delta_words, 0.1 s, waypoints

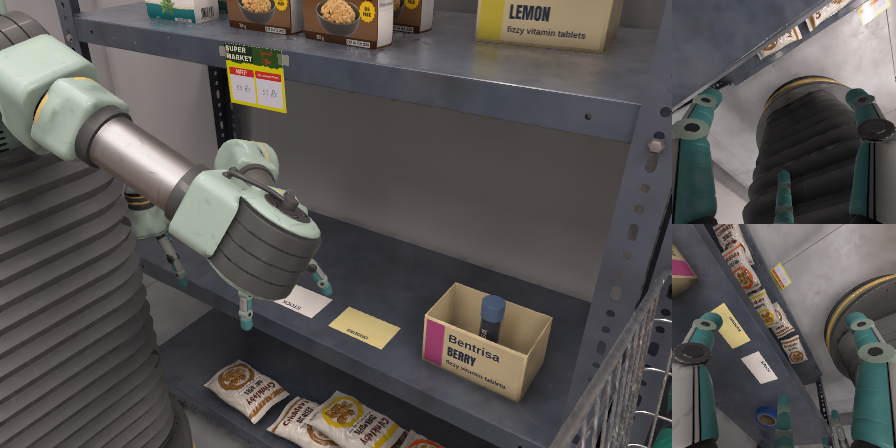R -108 575 788, 12 99 6, -99 12 7, 142, tips 0 -82 147, 71 41 147, -71 41 147. L -386 657 991, 0 100 0, 82 0 -58, 142, tips 0 82 147, 71 -41 147, -71 -41 147. Camera 1207, -1 49 87, 100 2 0

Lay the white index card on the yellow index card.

R down 30 tipaway 0 L down 30 tipaway 0
